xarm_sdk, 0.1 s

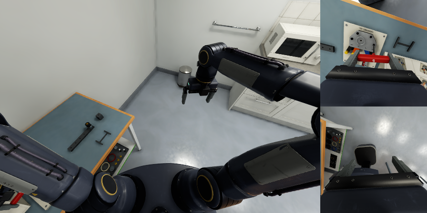R 395 -206 370, 0 0 -100, 0 -100 0, 110. L 111 593 145, 1 0 -100, -95 32 -1, 83. Base. Camera 47 -5 774, 62 -5 -78, -8 -100 0
right.set_servo_cartesian([394.6, -206.2, 370.1, 180.0, 0.1, -0.1])
right.set_gripper_position(850)
left.set_servo_cartesian([110.6, 592.6, 145.3, -179.7, 0.3, -108.9])
left.set_gripper_position(644)
base.move(0.0, 0.0, 0.0)

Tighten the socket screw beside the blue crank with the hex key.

left.set_servo_cartesian([110.5, 592.4, 141.6, -179.7, 0.2, -108.9])
left.set_gripper_position(567)
